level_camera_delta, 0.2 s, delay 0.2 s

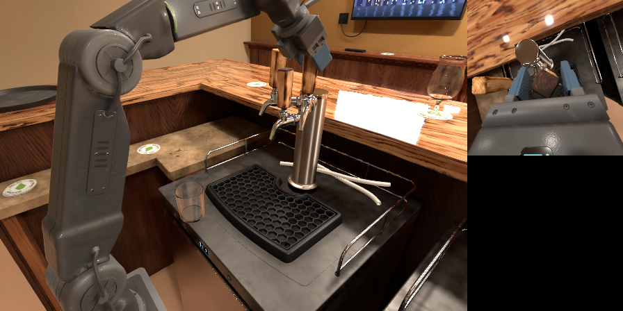R 177 96 620, 59 71 39, 47 9 -88, 52. Camera 523, -1 48 88, 100 3 0

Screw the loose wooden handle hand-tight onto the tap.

R497501503496424492500
